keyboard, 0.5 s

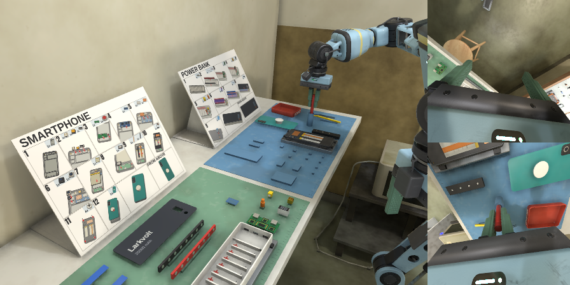R 398 500 1289, 0 100 0, -86 0 51, 11. L 317 377 416, 0 100 0, 8 0 -100, 110. Base. Camera 1418, 0 46 89, 100 0 0

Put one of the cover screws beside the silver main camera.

R> a1 r1 x5
